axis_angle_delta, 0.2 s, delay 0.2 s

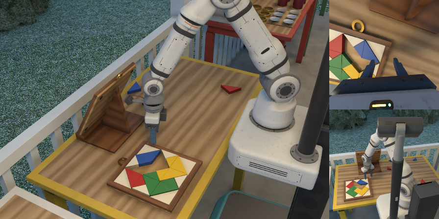R 435 226 78, 0 0 -100, 32 -95 -1, 53. Base. Camera -35 1140 960, 34 -73 -60, -91 -42 -1

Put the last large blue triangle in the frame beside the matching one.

position: 1.8 -7.1 0.0; rotation: 0.00 -0.01 1.00 16.3; gripper: 5.6
base: 0.0 0.0 0.0
